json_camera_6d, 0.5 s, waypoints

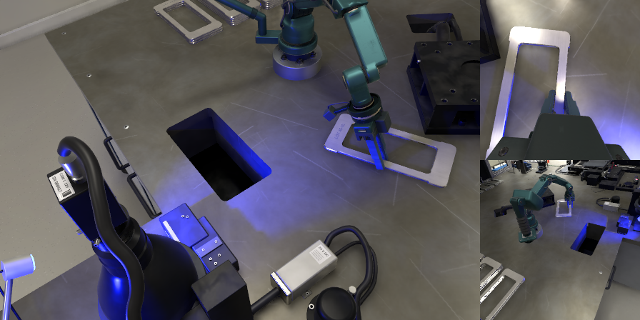R 335 0 912, 43 71 55, -48 70 -52, 20. Camera 1547, -9 -63 -77
{"arm": {"position": [0.335, 0.000, 0.912], "rotation": [0.760, 0.042, -0.648, -0.484, 0.702, -0.522], "gripper": 0.020}}

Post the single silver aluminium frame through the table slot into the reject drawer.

{"arm": {"position": [0.305, -0.020, 0.866], "rotation": [0.759, 0.042, -0.650, -0.485, 0.704, -0.520], "gripper": 0.000}}
